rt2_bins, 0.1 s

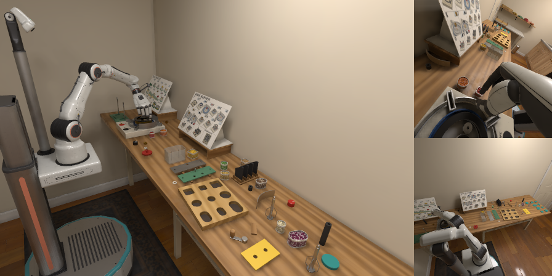R 619 258 138, 18 3 -98, -2 -100 -4, 5, tips 21 47 176, 22 86 178, 9 62 103, -14 58 91, -31 56 81. Base. Camera -1 -1356 748, 54 73 -41, 82 -57 5

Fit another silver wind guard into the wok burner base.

0 128 128 128 128 128 128 245 128 128 128 128 128 128 128 128 129 128 128 128 128 128 129 128 128 128
